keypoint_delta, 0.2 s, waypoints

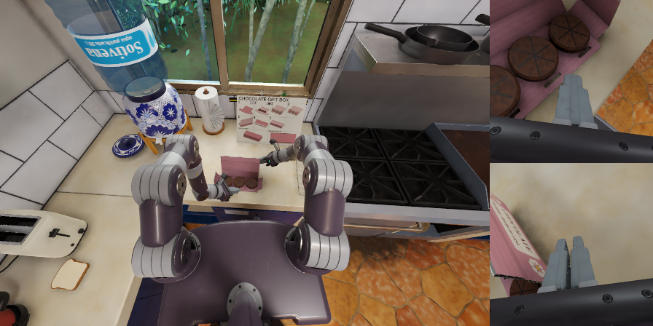R 83 803 543, -69 67 25, 58 32 75, 8. L -45 822 362, 67 66 32, 51 -11 -85, 0. Base. Camera 864, 0 83 55, 100 0 0

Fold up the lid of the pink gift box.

R502490500493489514506504507 L433488481503495506497503499 B500500500
